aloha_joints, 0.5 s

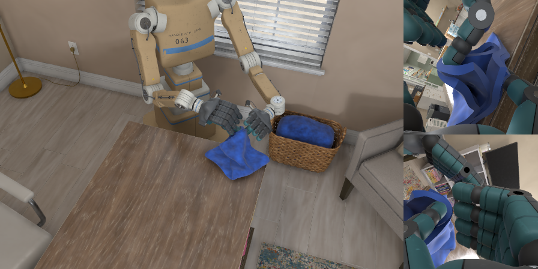R joints 32 10 99 45 -48 -7, 744 -73 935, 80 58 -13, 29 -19 94, 16, tips 0 -56 180, 43 -14 162, 14 -14 162, -14 -14 162, -43 -14 162. L joints 53 8 44 94 -64 -54, 751 -49 840, 30 -95 -11, -53 -7 -84, 150, tips 0 55 180, 43 -120 168, 14 -120 168, -14 -120 168, -43 -120 168. Torso joints 366. Camera 1728 -751 2145, -61 31 -73, 45 89 0
[0.926, 0.148, 0.776, 1.636, -1.125, -0.942, 0.96, 0.000, 0.055, 0.180, 0.043, -0.120, 0.168, 0.014, -0.120, 0.168, -0.014, -0.120, 0.168, -0.043, -0.120, 0.168, 0.565, 0.170, 1.724, 0.786, -0.834, -0.127, 0.10, 0.000, -0.056, 0.180, 0.043, -0.014, 0.162, 0.014, -0.014, 0.162, -0.014, -0.014, 0.162, -0.043, -0.014, 0.162, 0.366]

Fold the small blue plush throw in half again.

[0.957, 0.160, 0.779, 1.631, -1.131, -0.879, 0.96, 0.000, 0.056, 0.180, 0.043, -0.121, 0.168, 0.014, -0.121, 0.168, -0.014, -0.121, 0.168, -0.043, -0.121, 0.168, 0.571, 0.165, 1.705, 0.815, -0.835, -0.159, 0.10, 0.000, -0.056, 0.180, 0.043, -0.014, 0.162, 0.014, -0.014, 0.162, -0.014, -0.014, 0.162, -0.043, -0.014, 0.162, 0.366]
